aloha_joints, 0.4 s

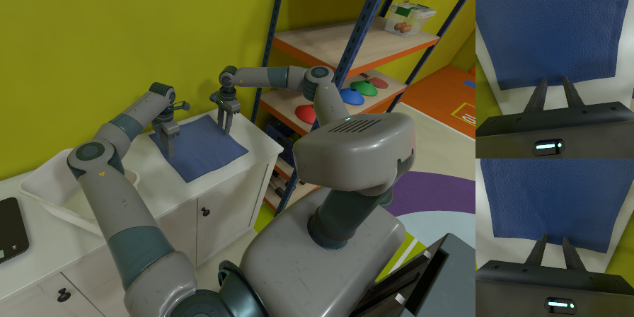R joints 104 38 -115 78 -76 76 -55, 712 -315 30, 0 0 -100, 100 1 0, 41. L joints 89 5 -87 64 88 -92 -31, 708 -28 30, 0 -1 -100, -100 -1 0, 40. Torso joints 573. Camera 22 284 739, 49 -52 -70, -63 -77 13
[1.552, 0.087, -1.520, 1.111, 1.534, -1.600, -0.533, 0.31, 1.817, 0.663, -2.009, 1.354, -1.319, 1.333, -0.962, 0.32, 0.573]

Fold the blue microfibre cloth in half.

[1.524, 0.087, -1.532, 1.106, 1.515, -1.573, -0.538, 0.31, 1.787, 0.660, -2.016, 1.352, -1.334, 1.300, -0.958, 0.32, 0.578]
